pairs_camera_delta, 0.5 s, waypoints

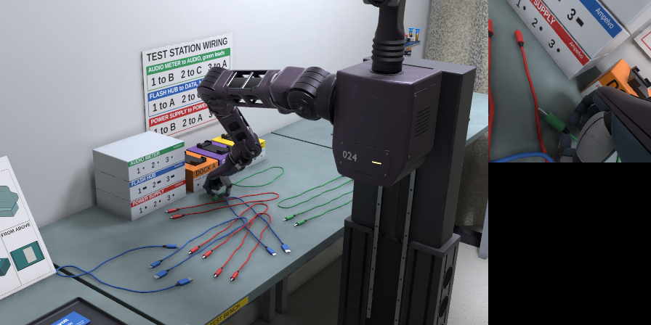R -80 104 1884, -1 93 36, -92 -15 36, 8, tips 14 25 90, 15 54 92, 5 37 62, -8 34 55, -18 33 50. Base. Camera 1642, 1 -93 -37

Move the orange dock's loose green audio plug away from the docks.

position x=+0 y=+6 z=+2 rotation rx=+0.4 ry=+0.1 rz=+0.6 grip=-6 thumb thumb_x=+0 thumb_y=+5 thumb_z=+0 index index_x=+0 index_y=-4 index_z=-1 middle middle_x=+0 middle_y=+0 middle_z=+0 ring ring_x=+0 ring_y=-1 ring_z=+0 little little_x=+0 little_y=+0 little_z=+0 | base forward=+0 left=+0 turn_left=+0.0
